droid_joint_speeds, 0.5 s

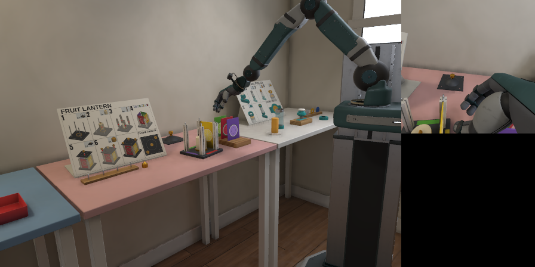R joints 90 33 108 -7 46, 97 -633 202, 43 -30 -85, -57 -82 0, 21, tips 15 29 125, 21 65 126, 5 65 126. Torso joints 691. Base. Camera 1320 120 437, -79 -56 -24, -56 82 -4

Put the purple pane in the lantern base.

[0.00, 0.00, 0.00, 0.00, 0.00, 0.78, 0.000, 0.000, 0.000, 0.000, 0.000, 0.000, 0.000, 0.000, 0.000, 0.000, -0.278, -0.020, 0.301]
